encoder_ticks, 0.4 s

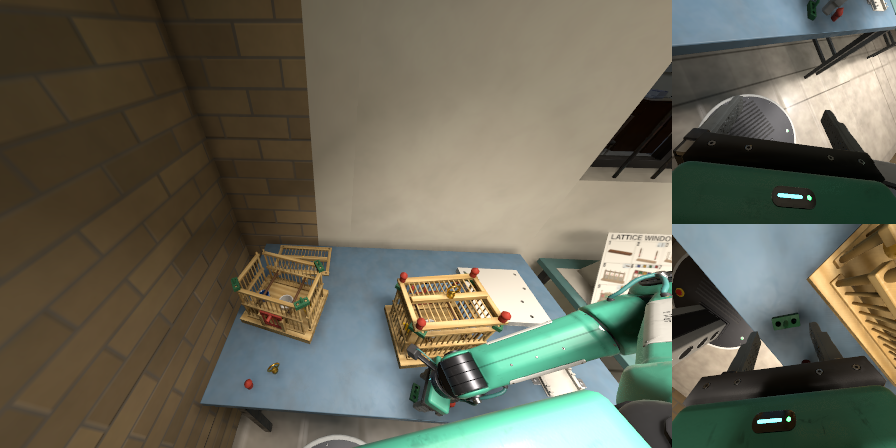R joints 62 66 -128 131 -157 49 -138, 267 -280 57, 11 14 -98, 77 -63 0, 68. L joints -45 31 -43 132 4 -36 3, 114 15 88, 30 -66 -69, -70 -64 32, 110. Torso joints 770. Base. Head -10 40. Camera 135 -16 811, 75 -13 -64, -17 -98 0
2757,2800,592,3537,266,2608,478,68,1539,2396,1555,3545,2096,1639,2077,110,770,0,0,2048,1934,2504

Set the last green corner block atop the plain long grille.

2673,2773,662,3477,262,2592,458,68,1539,2397,1555,3545,2096,1639,2077,110,770,0,0,2048,1934,2505
